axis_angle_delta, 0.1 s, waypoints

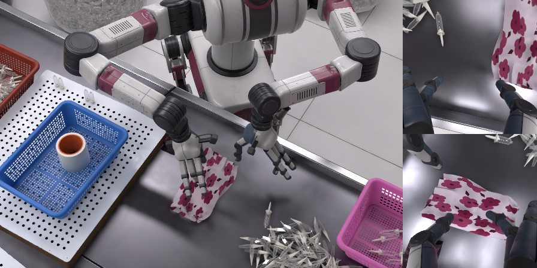R 651 -267 58, 25 31 -92, 94 -32 15, 60, tips 0 -40 145, 23 103 129, 0 38 147, -23 102 129. L 673 -103 62, 25 -9 -96, -63 -77 -9, 100, tips 0 60 145, 23 -103 129, 0 -58 147, -23 -101 130. Camera 1616 -485 1647, -56 13 -82, 23 97 0

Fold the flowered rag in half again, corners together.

right position: -4.1 1.8 -0.8; rotation: 0.35 -0.31 -0.89 13.8; gripper: 6.0; thumb: 0.0 0.0 0.0; index: 0.0 0.0 0.0; middle: 0.0 0.0 0.0; ring: 0.0 0.0 0.0
left position: 0.0 0.0 -0.1; rotation: -0.76 0.11 -0.64 0.6; gripper: 10.0; thumb: 0.0 0.0 0.0; index: 0.0 0.0 0.0; middle: 0.0 0.0 0.0; ring: 0.0 -0.1 -0.1
